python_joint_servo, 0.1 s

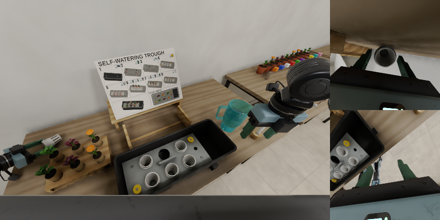R joints 116 70 -94 129 98 -93 60, 350 -303 1073, 1 0 -100, 0 -100 0, 69. L joints 75 79 -118 63 39 47 -137, 433 609 851, 81 -39 -44, 44 90 0, 72. Torso joints 490. Base. Head 0 46. Camera 130 0 1415, 70 0 -72, 0 -100 0
right.servo_j([2.032, 1.214, -1.644, 2.257, 1.706, -1.619, 1.045])
right.gripper.move(0.069)
left.servo_j([1.312, 1.377, -2.061, 1.106, 0.678, 0.827, -2.393])
left.gripper.move(0.072)
torso.move(0.490)
base.move(0.000, 0.000, 0.000)
head.move(-0.001, 0.799)

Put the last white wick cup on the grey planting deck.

left.gripper.move(0.032)
